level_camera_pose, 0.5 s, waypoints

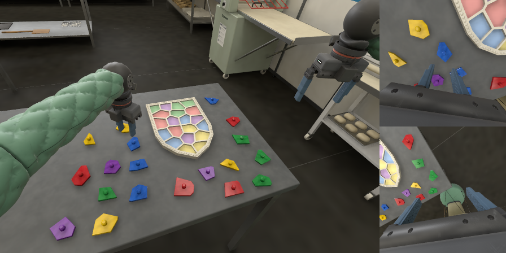R 401 308 472, 0 100 0, 100 0 3, 110. L -185 513 495, -1 100 0, 90 0 -43, 41. Base. Camera 615, 5 69 72, 100 -8 0
R600577368500600500600500503110 L454628374499600500590500457041 B500500500

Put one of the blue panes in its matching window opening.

L456633377500600500588500453032
